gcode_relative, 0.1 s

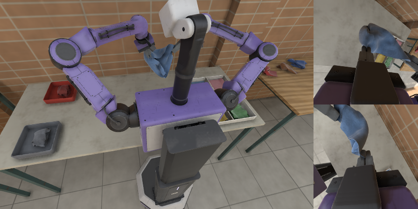R 471 -122 1217, 27 52 -81, 92 -38 7, 6. L 453 43 1211, 31 -27 -91, 13 -94 33, 3. Base. Camera -306 190 1667, 63 -17 -76, -23 -97 3

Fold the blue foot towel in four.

T1 G91 G1 X-0.9 Y-0.5 Z11.9 A-1.7 B0.6 C1.0 S7.2
T2 G91 G1 X0.9 Y0.6 Z-1.4 A-0.1 B-0.3 C-1.4 S0.0
